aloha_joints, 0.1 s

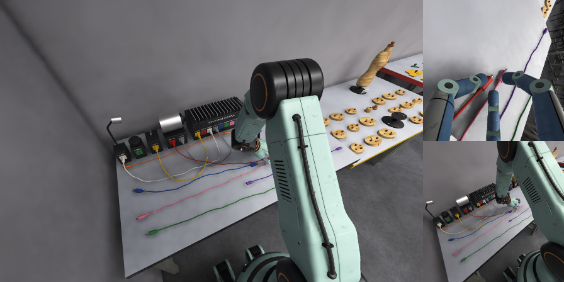R joints 11 37 114 103 -48 33, 397 -272 36, -6 -75 -66, -89 -25 37, 25, tips 0 -19 147, 20 11 147, -17 9 147. Torso joints 255. Base. Camera 47 181 681, 62 -24 -75, -37 -93 0
[0.185, 0.645, 1.987, 1.798, -0.844, 0.571, 0.18, 0.000, -0.019, 0.147, 0.020, 0.011, 0.147, -0.017, 0.009, 0.147, 0.255, 0.000, 0.000, 0.000]

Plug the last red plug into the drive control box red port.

[0.187, 0.649, 1.982, 1.805, -0.846, 0.570, 0.17, 0.000, -0.019, 0.147, 0.020, 0.011, 0.147, -0.017, 0.010, 0.147, 0.255, 0.000, 0.000, 0.000]
